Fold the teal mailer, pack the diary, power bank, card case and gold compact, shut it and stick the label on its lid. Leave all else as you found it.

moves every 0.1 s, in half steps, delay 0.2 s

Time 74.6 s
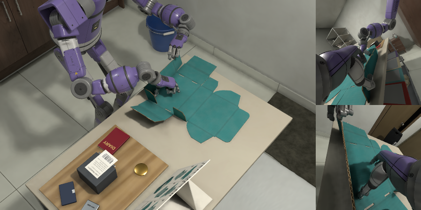C552 R501857551502600499598499522072t515486622i514603624m506544575r490540566e406822530 L507845596479583448531556577029t516484607i516422607m506457574r490460566e476829689

Rt500510503i502498501
Rt500511503i502497501
Ri502495502
Rt500512503i502494502 L516500495
Rt500513503i502492502 L537500489
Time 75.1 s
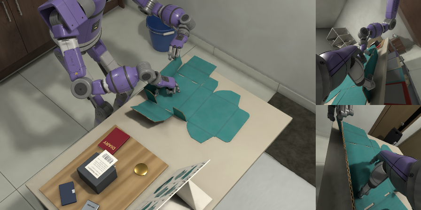C552 R501857551502600500598498521072t516487623i515603624m506544575r490540566e406822530 L507846596479583448531556577029t516484607i516422607m506457574r490460566e476829688

Ri502491502 L549500482
Rt499514504i501490503 L550498478
Rt499515504i501489503 L544496472
Rt499516504i501488503 L537494461
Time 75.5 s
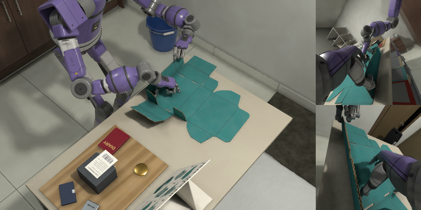C552 R501857551502600500598498521072t516486622i515602625m506544575r490540566e406822530 L515845593479583448531556577029t516484607i516422607m506457574r490460566e483828683

Rt499516504i502488503 L526494448
Rt499517504i502487503 L513494433t499500500
Rt499518504 L490496425
L464502425
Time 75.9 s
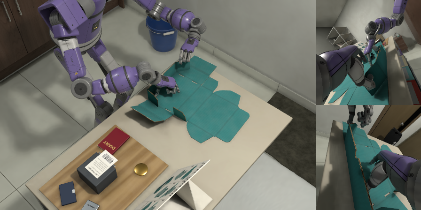C552 R501857551502600499598498521071t515487623i515602625m506544575r490540566e406822530 L521844584479583448531556577030t517484607i516422607m506457574r490460566e487828676

Rt499519505 L439504439t499500500
L419504466t499500500
Rt499520505 L431502490
Rt499520505 L464502497
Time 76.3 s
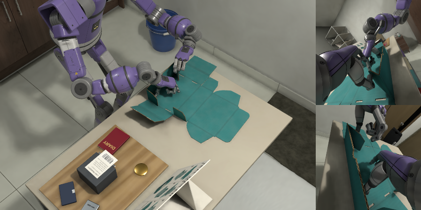C552 R501857551502600500598498521071t515487623i515602625m506544575r490540566e406822530 L511844571479583448531556577030t515484607i516422607m506457574r490460566e487830668

Rt499520505 L508494495
Rt500521505 L543482488t501500500
L564466493
Rt500522505 L570454502
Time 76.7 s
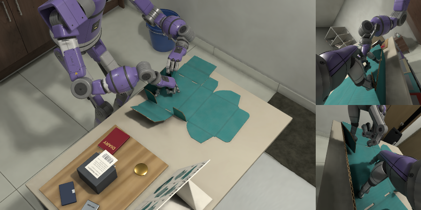C552 R501857551502600500598498521070t515488623i515602625m506544575r490540566e406822530 L506843570480583448531556577030t515484607i516422607m506457574r490460566e483832670

L555462508
L528482504
Rt500523504
hold
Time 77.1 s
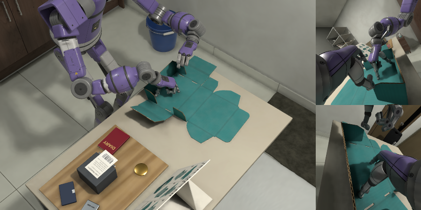C552 R501857551502600499598498521070t515488623i515602625m506544575r490540566e406822530 L518834571479583448531556577030t515484607i516422607m506457574r490460566e492827666

Ri502487503
Rt500524504
hold
Rt500525504 L502504498
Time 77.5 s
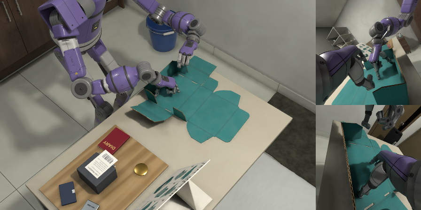C552 R501857551501600499598499521070t515488623i515602625m506544575r490540566e406822530 L518834570479583448531556577030t515484607i516422607m506457574r490460566e492827666

hold
Rt500526504
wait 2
Rt500527504 L528486518508502497500
L553472540516504495500
Rt499527504 L569482553517506493500
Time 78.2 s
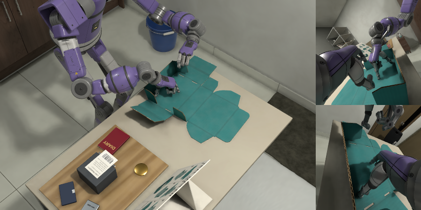C552 R501857551501600499598499521070t515489623i515603625m506544575r490540566e406822530 L519833572480584450532554578030t516484607i516422607m506457574r490460566e494826666

L571506560514506495500
Rt499526504 L571526562512504497500
Rt499524504 L573536562510504495500
Rt499523504 L569546561508504497500
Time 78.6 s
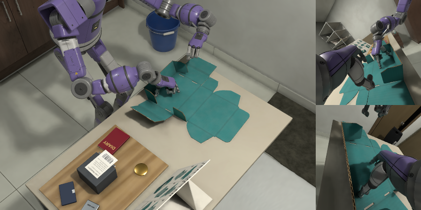C552 R501857551501600499598499521069t515489623i515603625m506544575r490540566e406822530 L534833585482590459537544582030t516484607i516422607m506457574r490460566e502818669

Rt499523504 L567554559506502498500
Rt498522504 L558560551506502498500
Rt498521504 L550564546
L537568535
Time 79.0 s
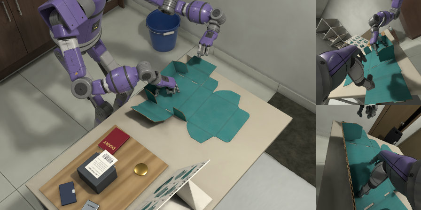C552 R501857551501600499598499521070t515489623i515602625m506544575r490540566e406822530 L547844599483591463540540582030t516484607i516422607m506457574r490460566e506813669

Rt498520504i501487503 L524570524
L513572511500500500500
L502566498
L486542477500500500500
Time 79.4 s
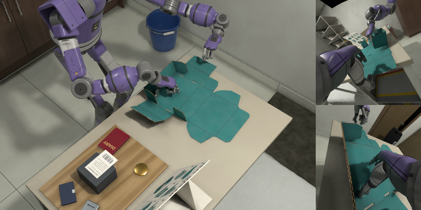C552 R501857551502600499598499521070t515488623i515602625m506544575r490540566e406822530 L552858605482591463540541582030t516484607i516422607m506457574r490460566e507812665

L475514464
L479490470502500500500
Rt499520504 L493476485504500498500
L502464494506500498500
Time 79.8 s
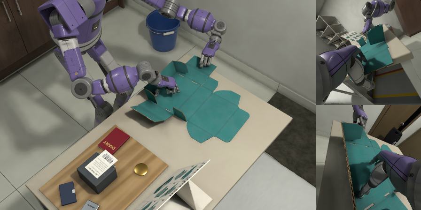C552 R501857551502600500598499521070t515488623i515602625m506544575r490540566e406822530 L548862599482592464540540582030t516484607i516422607m506457574r490460566e505815663

L500458494508500497500
L495454488508500497500
L490450481508500497500
L486448473508500497500
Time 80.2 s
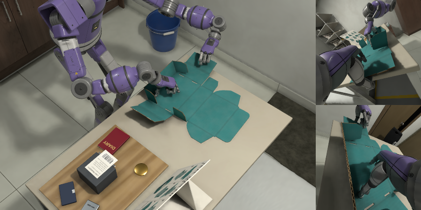C552 R501857551502600499598499521070t515488623i515602625m506544575r490540566e406822530 L547853598485594469541535584030t516484607i516422607m506457574r490460566e505815667

Ri502487503 L481446465508500497500
L475444460506500498500
L470442456t501499499
L466444449
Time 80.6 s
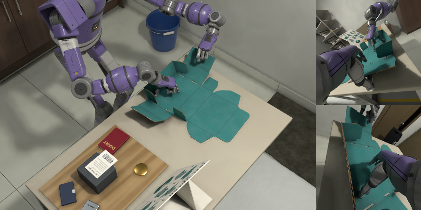C552 R501857551502600499598499521070t515488623i515602625m506544575r490540566e406822530 L543842593488596473542529586030t516485607i516422607m506457574r490460566e505814667

L461448443
L457458435
L459464435
L484456455502490500500
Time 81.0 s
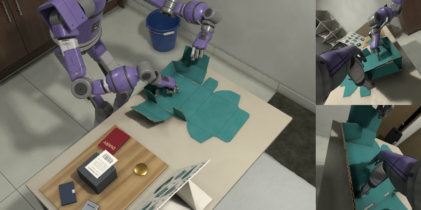C552 R501857551502600499598499521070t515488623i515602625m506544575r490540566e406822530 L534829580488596474542529586029t517483607i516422607m506457574r490460566e506814662

L520450476508482497500i500503500
Rt499520504 L563478483514482495500i501508500
L592512476518484495500t499500500i501512500
L600534470518488495500t500496500i500501500
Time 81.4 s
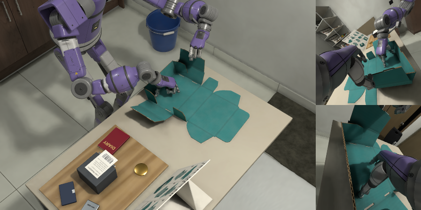C552 R501857551502600499598499521070t515488623i515602625m506544575r490540566e406822530 L537821574492597478534523591027t517483607i517426607m506457574r490460566e510809656

L596544472518490495500t501489498i501504498m500500498r500500498
L577562486514492495500t500496500i500504500m500500501r500501500
L558580499508494495500t501494500i500504501m500500501
L539594511t500499500i500503500m500500501r500500501
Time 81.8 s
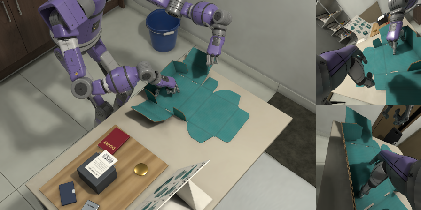C552 R501857551502600499598499521070t515488623i515602625m506544575r490540566e406822530 L556830569496599490527511596016t517476606i517433607m506457573r490460565e515799644

L526600518502498498500t501491497i502510496m500500497r500499498
L511602517t500499500i500501500m500499500r500499500
L501592514t500499500i500501500
L501554508t500501501i499495502m500500502
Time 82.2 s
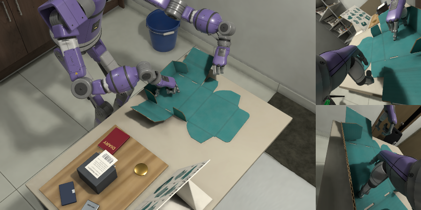C552 R501857551502600499598499521070t515488623i515602625m506544575r490540566e406822530 L561847572497600492525509596008t517471605i519440605m506457572r490460565e514800641

L502522502t500500501
hold
L502504498
L502508498
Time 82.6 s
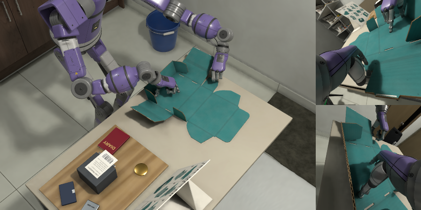C552 R501857551502600499598499521070t515488623i515602625m506544575r490540566e406822530 L561856574498600491525509596011t517471606i518435607m506457574r490459566e512803640

Rt500519504 L500526496504500500500
L497542492508500497500
L495532486
L493512483
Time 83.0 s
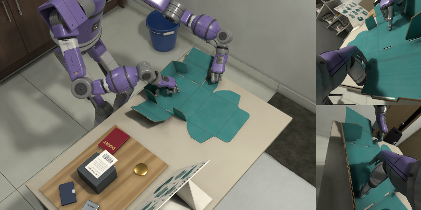C552 R501857551502600499598499521070t515488623i515602625m506544575r490540566e406822530 L560860574498600494526507596011t517471607i518435608m506457574r490459566e511803640

L491510485
L489510487498500502500t501499500i499498502
L491506487484502505500
L493500489471502510500i499498502
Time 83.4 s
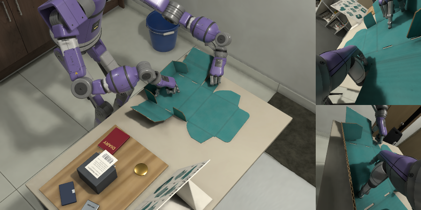C552 R501857551502600499598499521070t515488623i515602625m506544575r490540566e406822530 L559861572500600494525506597012t516473607i518436607m506457574r490459566e510804638

L495494488465500513500t503497499i500499501
L495488490463500511500t504496498i500500499
L495482492465500509500i500501499
L495476492469500511500t505494496
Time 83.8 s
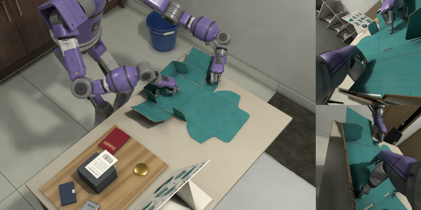C552 R501857551502600499598498521070t515488623i515601625m506544575r490540566e406822530 L559859571493596472525529592015t515475609i517434608m506457574r490459566e510806641

Rt500520504 L491476489t506493496
L487476483500500502500t506493496
L480472476512500497500t506493497
Ri503488503 L475472468520500496500t506494498e497508512
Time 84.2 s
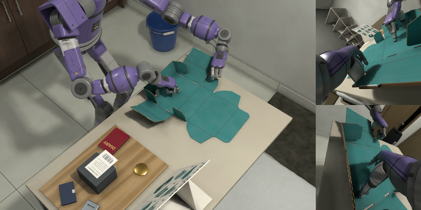C552 R501857551502600499598498521070t515488623i515601625m506544575r490540566e406822530 L558853570490591460524541588011t515472605i517435608m506457574r490459566e509808643

L471474462524500496500
L469478458526500494500t505498502
Rt500519504 L469486458528500494500t503501503
L466494455528500494500t502502504
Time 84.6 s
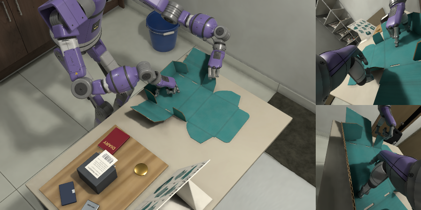C552 R501857551501600499598499521069t515489623i515602625m506544575r490540566e406822530 L553846564494597476525525594005t520466601i517435608m506457574r490459566e509808643

L466504455528500494500t501504505
Rt499518503 L468512456528500494500t500505506
L468520456526500494500t499507506
L471526460524500494500t498506504
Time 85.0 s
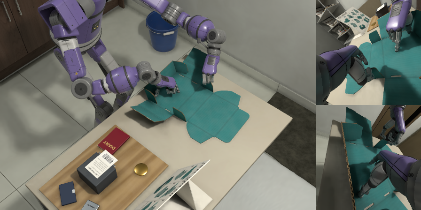C552 R501857551501600499598499521069t515488623i515602625m506544575r490540566e406822530 L546845556499600496526504596006t521467605i517435608m506457574r490459566e509805635

L477528466522500494500t498504502
Rt499517503i502488502 L481534467520500494500t498502501
Rt499516503i502489502 L486540471518500495500t499500500
Rt498514503 L490540479514500495500t499498498i500503500
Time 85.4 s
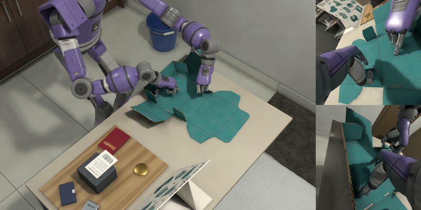C552 R501857551501600499598499521070t515488623i515602625m506544575r490540566e406822530 L540851549503599513526487596013t519474609i517435608m506457574r490459566e507802625

Ri502488503 L506516505502504494500t499497497i500505500
Ri502487503 L525492530489510493500i501505500
L541480537481514491500t500499499i501505500
L551478530477516490500i500505500
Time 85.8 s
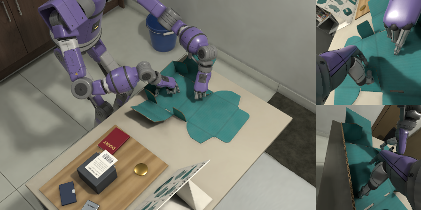C552 R501857551502600500598498521070t515487623i515601625m506544575r490540566e406822530 L540855549508598516527482595010t517472607i518438608m506457574r490459566e505801622

Rt499514503 L552486526477516490500t500501500i500505500
L548498528475518490500t500496499i500504498m500499500r500500499
L540508527477518490500t501490496i502509494m500499499r500500497
L530512524481518491500t502484493i503514490m500499498
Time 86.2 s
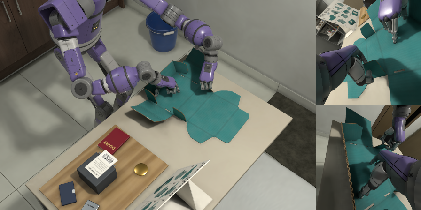C552 R501857551502600500598498521070t515487623i515601625m506544575r490540566e406822530 L550849555517598495540498592006t517471606i518442609m506457571r490459566e509804634

Rt499513503 L515514515490510497500t502486493i503514490m500500497r500500497
L505508512t501489495i502513493m500500497r500500497
Ri503488503 L483498513502492504500t501488495m500500497
Rt499513503 L464488521502482506500t501487494i502514493m500499497r500500497
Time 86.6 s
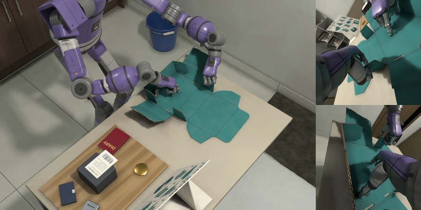C552 R501857551502600500598498521071t515487623i515601625m506544575r490540566e406822530 L554849558521596483547505588000t518463603i520447605m506457567r490459562e510806639

Rt498513503 L450488526503476508500t503486492i503515491e489532565
L446494524501474510500t504485491i503516490m500499498r500499497
Ri500489502 L443504519501470510500
Rt499513503 L443516515503468512500t506484490i504516489r500499498
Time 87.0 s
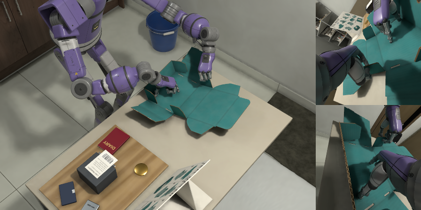C552 R501857551502600500598498521071t514486622i518600626m506544575r490540566e406822530 L547845562520597487535506594000t515462605i519447607m506456564r490459559e508811648

Rt499512503i499489502 L448526506503468512500
L460530499501468512500
Ri498489502 L471530494501472510500r500499499
L482532495503480508500
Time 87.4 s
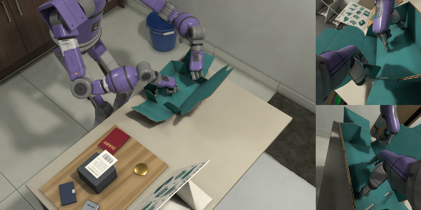C552 R501857552502600500598498522071t514486622i517600626m506544575r490540566e406822530 L535847565515598491510508599000t514462605i519448607m506455562r490458556e502818657

L488536497502490506500
Rt500511502 L494540500502496506500
Rt501511502 L498538500t506484491
Ri499488502 L500536502
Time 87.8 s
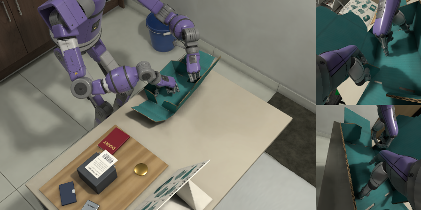C552 R501857552502600500598498522071t513487622i516600625m506544575r490540566e406822530 L532849564515599492500508600000t514462605i519449608m506454560r490457556e500821657

Rt501510502
Rt502509502
Rt502508502
hold
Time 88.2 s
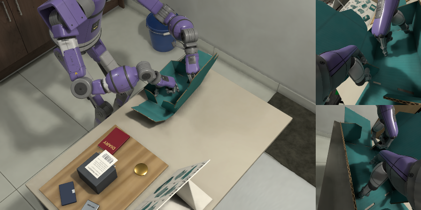C552 R501857552502600500597498522070t514487622i516601625m506544575r490540566e406822530 L531849564515599492500508600000t514463605i519448608m507454560r490457556e500821657

Ri498487502
hold
hold
Rt503508501
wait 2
Rt504507502
Rt504508502
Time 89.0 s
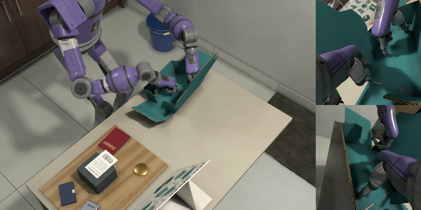C552 R501857552502600500597499523071t513487622i515602625m506544575r490540566e406822530 L531849564515599492500508600000t514463605i519449608m507454560r490457556e500821657

hold
hold
hold
hold
Rt505508502
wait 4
Rt505508502
hold
hold
Rt506508502
hold
L502536504
L498538506
L495542510
L493544513
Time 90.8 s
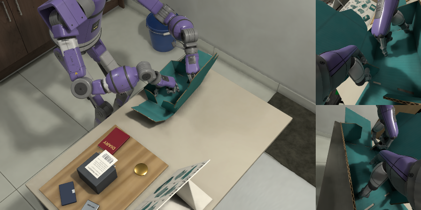C552 R501857552502600500597498523071t514487622i515601625m506544575r490540566e406821530 L531849564515598492500508600000t514463605i519448608m507454560r490457556e499821657

L495544512
hold
hold
Rt505508502
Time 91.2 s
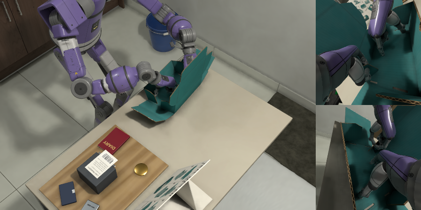C552 R501857552502600500597498523071t514487622i515601625m506544575r490540566e406821530 L529851565516598492500508600000t514463606i519449608m507455558r490457556e498822659

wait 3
R495492490t502515504i500488502
R495448488t502517502i500486498
R499414492502500498500t499515495i500489494
R496414496503496494500t499510491i500493487
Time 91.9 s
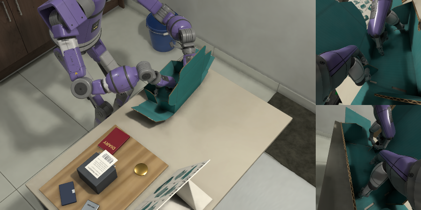C552 R500857551500600499597500523063t516492624i514597626m506544575r490540566e406821529 L529851565516598492500509600000t514463606i519449608m507455558r490457556e498822659

R490434499505492488500t500510485i501492485
R486456499509486483500t501511492i501496498m500500499
R484476501512480479500t500513497i502488495m500500497r500500498
R482486503514478475500t500501496i500499497m500500499r500500501
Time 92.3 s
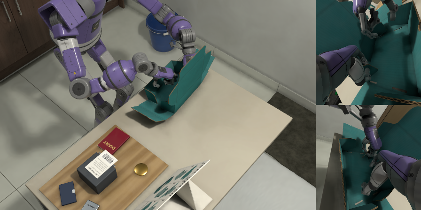C552 R498839551506600502597494525036t516511615i515580613m506544575r490540566e405817524 L529851565516598492500508600000t514463606i519449608m507455558r490457556e498822659

R482490503514478473500t499504497i500496497m500500499r500500499
R482490503512478473500t500496496i499505498m500500502r500500501
R482490501512478473500
R482490501514480473500m500500501
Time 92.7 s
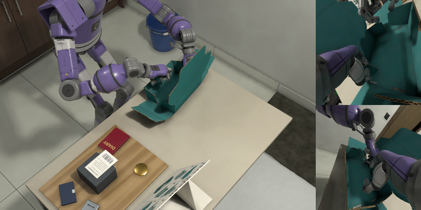C552 R494834552525596514587471540024t515520609i516574609m506544573r490540565e392817522 L529851565516598492500508600000t514463606i519449608m507455558r490457556e498822659

R481494508514480475500
R477500516510482479500
R471518536507490487500
R468536553503496494500
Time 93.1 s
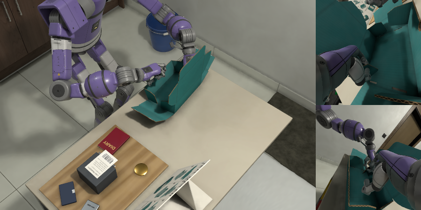C552 R490831553539589526574453548029t516517607i516578608m506544574r490540566e384818523 L529851565516598492500508600000t514463606i519449608m507455558r490457556e498822659

R476554544e466514521
R492564523
R510554499
R527530482
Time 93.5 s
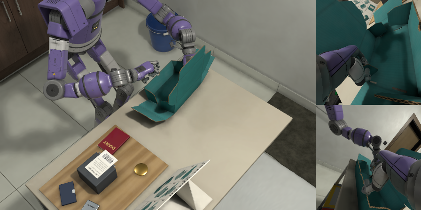C552 R484837562544585530568447550029t516517607i516578608m506544574r490540566e376820527 L529851565516598492500508600000t514463606i519449608m507455558r490457556e498822659

R540510473
R542496473
R511484483
R475472494
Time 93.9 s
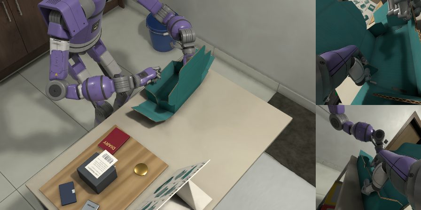C552 R489844559543585531568447550030t516516607i516578608m506544574r490540566e381823528 L529851565516598492500508600000t514463606i519449608m507455558r490457556e498822659

R463452487500502502500
R473438468500504502500
R483450443500510502500
R486468421498516504500
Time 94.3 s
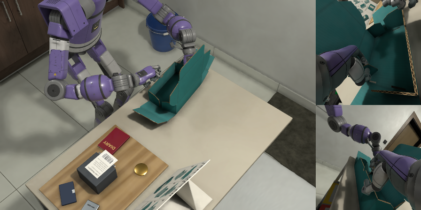C552 R485837557543585530569447550030t516516607i516578608m506544574r490540566e377819526 L529851565516598492500508600000t514463606i519449608m507455558r490457556e498822660

R485482409498520504500
R484486403498522504500
R486492403498522504500
R488492401498524504500
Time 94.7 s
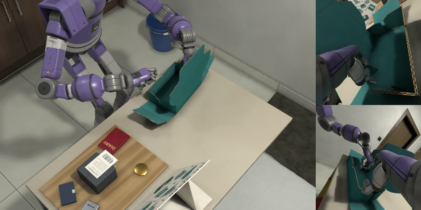C552 R480829541545586524575449542030t516516607i516578608m506544574r490540566e370812520 L529851565516598492500508600000t514463606i519449608m507455558r490457556e498822660

R488490401498524504500
R486488407498522504500
R491492443498512504500
hold
